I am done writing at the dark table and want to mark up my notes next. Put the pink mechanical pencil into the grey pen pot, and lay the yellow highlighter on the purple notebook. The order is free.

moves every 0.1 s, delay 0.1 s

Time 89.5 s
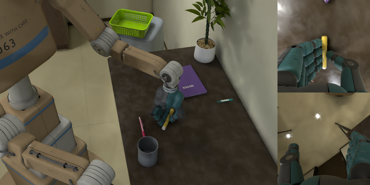C546 R471746348499600500557500582156t500404681i543593684m514593684r486593684l457593684e399687389 L529782483500600500592500460010t500521681i543486684m514486684r486486684l457486684e460711530

Lt500481492i500506497m500506497r500506497l500506497
Lt500474488i500510496m500510496r500510496l500510496
Lt500478491i500508497m500508497r500508497l500508497
hold
hold
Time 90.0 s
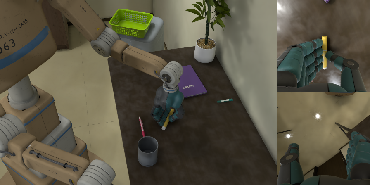C546 R471746348499600500557500582156t500404681i543593684m514593684r486593684l457593684e399687389 L529782483500600500592500460007t500519680i543486684m514486684r486486684l457486684e460711530

Li500509496m500509496r500509496l500509496
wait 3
Lt500482492i500508497m500507497r500507497l500508497
L499498501t500485495i500506498m500506498r500506498l500506498
L498497501t500488496i500505498m500505498r500505498l500505498
L498495501
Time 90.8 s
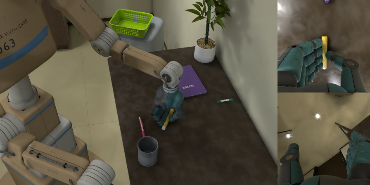C546 R471746348499600500557500582156t500404681i543593684m514593684r486593684l457593684e399687389 L529782483500600500592500460007t500519680i543486683m514486683r486486683l457486683e460711530

L499495500
L499495500
L499495500
hold
hold
